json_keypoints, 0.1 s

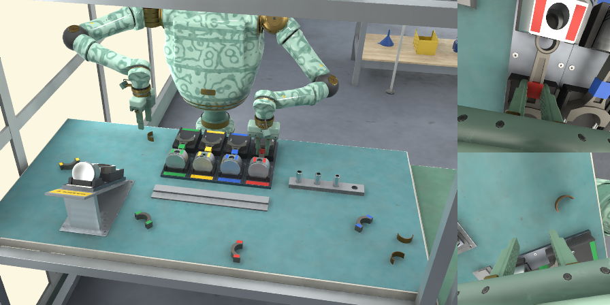R 359 -199 129, -1 1 -100, -98 18 1, 50. L 361 246 51, -1 0 -100, -1 -100 0, 21. Base. Camera 1961 375 1152, -81 -13 -57, -16 99 1
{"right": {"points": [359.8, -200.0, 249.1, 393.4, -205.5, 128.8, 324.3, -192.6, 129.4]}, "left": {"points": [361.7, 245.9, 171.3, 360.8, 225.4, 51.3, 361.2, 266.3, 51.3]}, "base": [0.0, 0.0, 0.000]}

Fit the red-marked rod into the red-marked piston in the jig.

{"left": {"points": [367.3, 245.3, 172.9, 366.6, 235.2, 52.9, 366.8, 255.2, 52.9]}}
